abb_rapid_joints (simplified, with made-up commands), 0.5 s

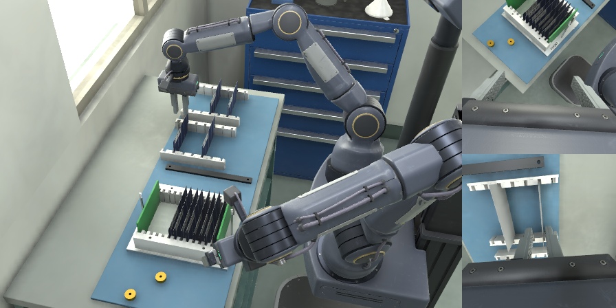R joints -2 45 7 62 -26 78 -76, 596 -203 151, 0 0 -100, 100 -1 0, 20. L joints 24 -15 -11 107 13 76 -93, 310 351 272, 33 -42 -85, -79 -61 0, 110. Torso joints 532. Base. Camera 197 908 1058, 16 -72 -68, -98 -22 0
T_ROB_R: MoveAbsJ [-2.1,44.9,7.3,61.5,-25.5,77.9,-76.0], v10, fine, tool0;
T_ROB_R: g_MoveTo 20.0;
T_ROB_L: MoveAbsJ [24.2,-15.0,-11.4,106.5,13.5,76.4,-92.8], v10, fine, tool0;
T_ROB_L: g_MoveTo 110.0;
Set_torso [531.9];
Set_base [0.0,0.0,0.0];

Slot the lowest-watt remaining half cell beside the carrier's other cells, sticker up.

T_ROB_R: MoveAbsJ [2.3,49.0,6.1,64.5,-26.6,69.4,-77.8], v150, fine, tool0;
Set_base [0.0,0.1,0.0];
